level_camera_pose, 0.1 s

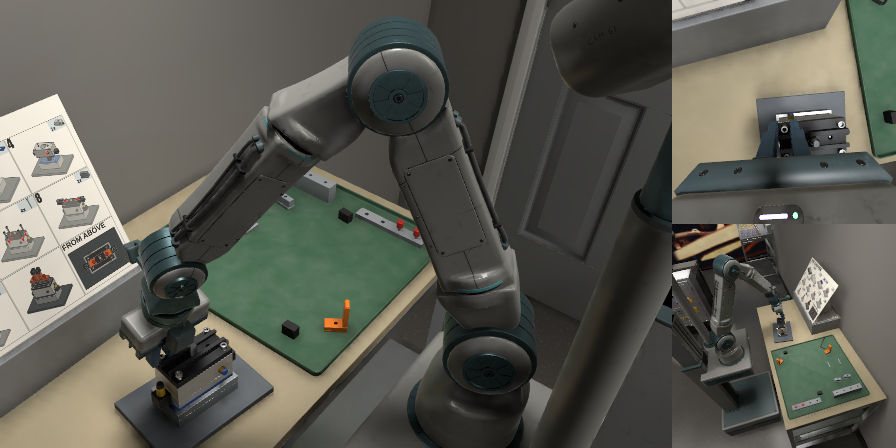R -187 800 693, -17 96 20, 70 -2 72, 16. Base. Camera 922, 5 62 79, 100 -8 0
R453700423483596520570498572016 B500500500

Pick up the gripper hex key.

R454697424483597520570498571016
